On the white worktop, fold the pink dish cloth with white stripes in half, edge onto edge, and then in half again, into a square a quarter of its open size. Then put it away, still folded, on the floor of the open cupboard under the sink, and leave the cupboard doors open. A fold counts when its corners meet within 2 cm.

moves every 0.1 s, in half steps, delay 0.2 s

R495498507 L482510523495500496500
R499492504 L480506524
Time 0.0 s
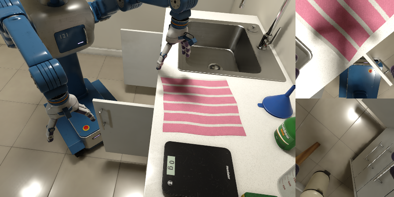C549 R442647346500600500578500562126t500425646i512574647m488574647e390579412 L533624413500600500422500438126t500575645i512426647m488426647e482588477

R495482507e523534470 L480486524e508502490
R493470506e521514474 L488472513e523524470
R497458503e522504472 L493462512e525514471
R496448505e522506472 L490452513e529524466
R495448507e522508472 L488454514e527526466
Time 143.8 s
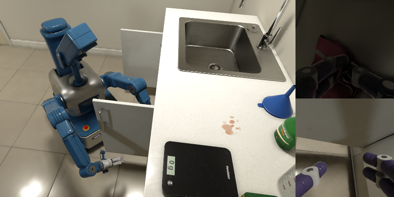C549 R467801385557562554579440486050t500466646i512533646m488533647e391718408 L568833446578562503444572459000t500507645i512497647m488494647e492729481

L501498503
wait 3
L501494498
L501492492
L502490486
L501490481
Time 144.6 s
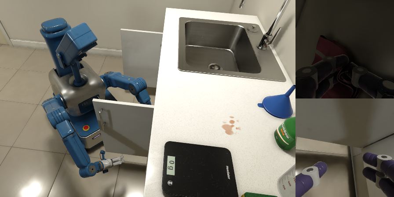C549 R467801385557562554579440486050t500466646i512533646m488533647e391718408 L568833446578562503444572459000t500507645i512497647m488495647e492729481

L501492481
L501498481
L502504484
L501506487
L501504492
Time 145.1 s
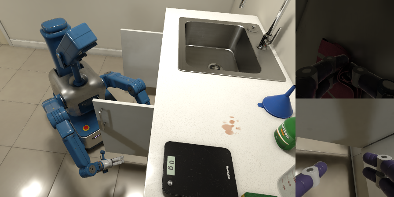C549 R467801385557562554579440486050t500466646i512533646m488533647e391718408 L569832441578562503444572459000t500507645i512497647m488494647e490730479

L500502496
hold
hold
L499498502
hold
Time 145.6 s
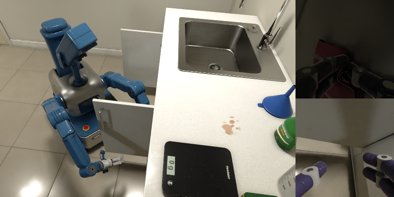C549 R467801385557562554579440486050t500466646i512533646m488533647e391718408 L569833438578562503444572459000t500507645i512497647m488494647e490732477

Lt500468479i500526484
Lt500479487i500516490m500515491
L500496504t500501497i500495498m500496498
L500494504t500517500i500480500m500482500
L501492503t500520501i500477500m500480500
L501492503t500520502i500478501m500481501
L500492504t500508500i500490500m500492500
L499492504i500498500m500498500
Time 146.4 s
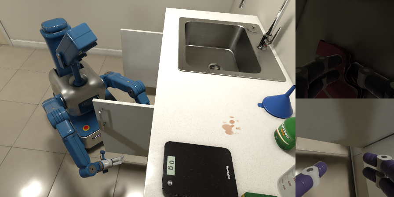C549 R467801385557562554579440486050t500466646i512533646m488533647e391718408 L570832439578562503444572459018t500519645i512484647m488482646e490732477

L499492504t500499500
L499492502
L499492502
L493494501
L487494501
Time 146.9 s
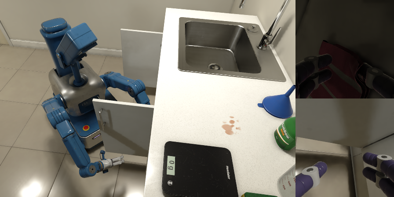C549 R467801385557562554579440486050t500466646i512533646m488533647e391718408 L570831439578562503444572459035t500527645i512475647m488474646e490731478

L480494501
L475494498
L471492497500502500500
L469490496500504500500
L468486498499506502500
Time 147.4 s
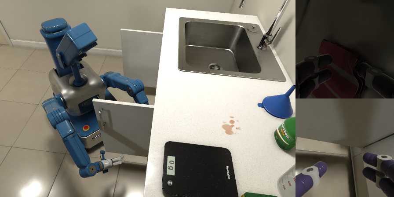C549 R467801385557562554579440486050t500466646i512533646m488533647e391718408 L566830439579562503445572459035t500527646i512475647m488474646e488729477

L470482499500506500500
L478482500500506500500
L485484500
L491490501500502500500
hold
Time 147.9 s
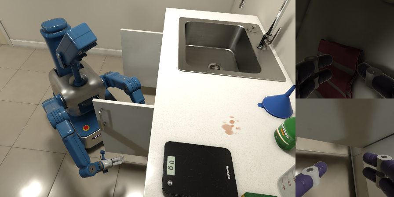C549 R467801385557562554579440486050t500466646i512533646m488533647e391718408 L559826437579562499443572461035t500527646i512475647m488474646e483723477

hold
hold
L484492507503506503500
L470484511505512504500
L457476517509518506500
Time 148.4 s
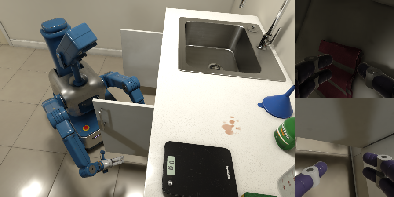C549 R467801385557562554579440486050t500466646i512533646m488533647e391718408 L558825437578562498442572462035t500527646i512475647m488474646e482722477

L445476523510522506500
L436476524513526510500
L435478523515528510500
L437482522514530512500
L439486523514530512500
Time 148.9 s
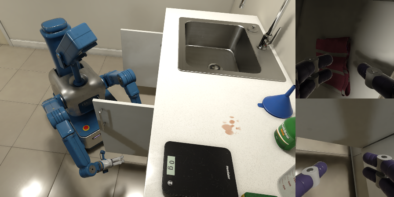C549 R467801385557562554579440486050t500466646i512533646m488533647e391718408 L544820442573567490432571481035t500527646i512475647m488474646e475712481

L446492521513528510500
L454494518511524509500
L464496516510518508500
L473498513509512506500
L484500509
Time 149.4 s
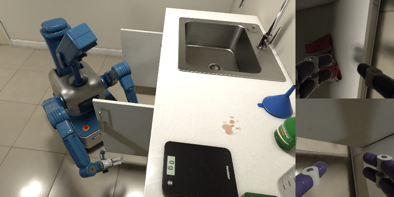C549 R467801385557562554579440486050t500466646i512533646m488533647e391718408 L530818447563575481424565507035t500527646i512475647m488474646e467702487

hold
L499498502500502500500
hold
hold
hold
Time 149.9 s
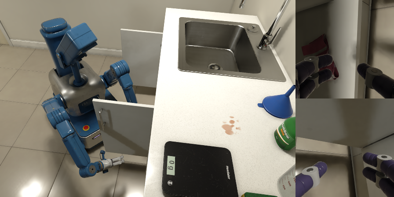C549 R467801385557562554579440486050t500466646i512533646m488533647e391718408 L528817448561577481424564513035t500527646i512475647m488474646e465700488

hold
L497500501
hold
L498500499
hold
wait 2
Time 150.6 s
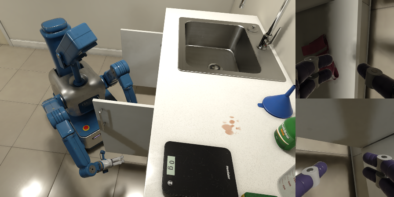C549 R467801385557562554579440486050t500466646i512533646m488533647e391718408 L528818448561577481424564512035t500527646i512475647m488474646e465701488

L497498503t500512500i500488500m500488500
L496496505501502498500t500518500i500482500m500483500
L497494507503506497500t500516500m500484500
L496492509507508494500
L496492509509510493500
L494490510509512493500
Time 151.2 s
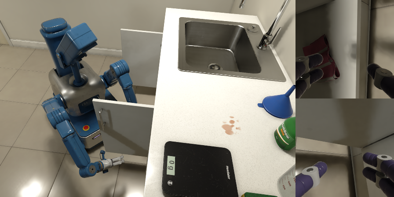C549 R467801385557562554579440486050t500466646i512533646m488533647e391718408 L528817448562576481425564516065t500542646i512460647m488460646e464700489

L494490510509512493500
L494488510509512493500
L494490509509510493500
L496492509509510495500
L497494507506508496500
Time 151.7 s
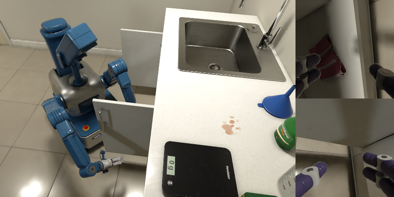C549 R467801385557562554579440486050t500466646i512533646m488533647e391718408 L527814450564574480432567529069t500544646i512457647m488457646e462699489

L498496506
L497496503501502498500
hold
hold
hold
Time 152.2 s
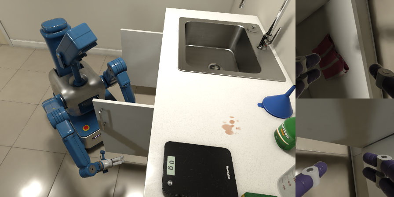C549 R467801385557562554579440486050t500466646i512533646m488533647e391718408 L526813452566573480435568534069t500544646i512457647m488457646e461698490

hold
hold
hold
hold
hold
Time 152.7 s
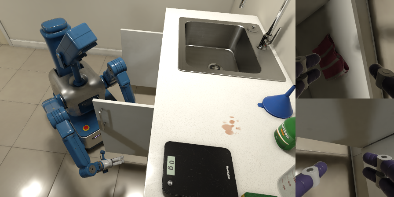C549 R467801385557562554579440486050t500466646i512533646m488533647e391718408 L526813452566573480435568534069t500544646i512457647m488457646e460698490

hold
hold
hold
hold
hold
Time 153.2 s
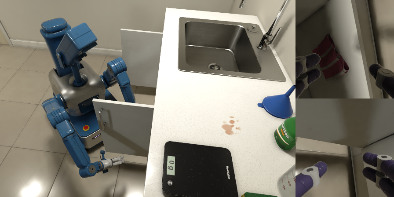C549 R467801385557562554579440486050t500466646i512533646m488533647e391718408 L526813452566573480435568534069t500544646i512457647m488457646e460698490

done
